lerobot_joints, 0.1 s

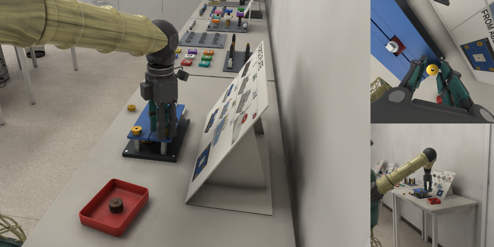R joints 125 21 55 93 123 70 30, 770 -15 912, 1 0 -100, 44 -90 0, 34. Torso joints 464. Base. Camera 822 -769 1358, 1 87 -50, 100 0 1
{"j1.pos": 125.3, "j2.pos": 21.1, "j3.pos": 55.0, "j4.pos": 93.4, "j5.pos": 123.3, "j6.pos": 70.4, "j7.pos": 30.0, "grip.pos": 30, "t1.pos": 464.4, "forward.pos": 0.0, "left.pos": 0.0, "turn_left.pos": 0.0}

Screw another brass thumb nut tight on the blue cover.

{"j1.pos": 122.9, "j2.pos": 22.7, "j3.pos": 58.7, "j4.pos": 93.3, "j5.pos": 120.4, "j6.pos": 72.9, "j7.pos": 5.1, "grip.pos": 30, "t1.pos": 463.0, "forward.pos": -0.1, "left.pos": 0.1, "turn_left.pos": 0.0}
